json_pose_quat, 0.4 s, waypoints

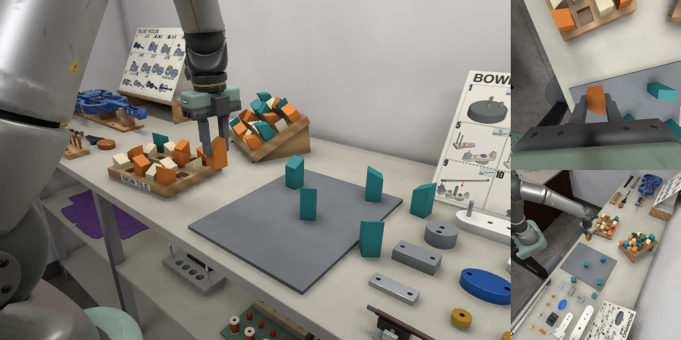R 423 -311 149, 0 0 -100, 26 -97 0, 31. Base. Camera -256 -128 406, 85 -34 -41, -38 -92 -4
{"arm": {"position": [0.423, -0.311, 0.149], "rotation": [0.002, 0.991, 0.131, -0.003], "gripper": 0.031}, "base": [0.000, 0.000, 0.000]}

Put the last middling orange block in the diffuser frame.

{"arm": {"position": [0.571, -0.245, 0.161], "rotation": [0.001, 0.980, 0.201, 0.001], "gripper": 0.000}}
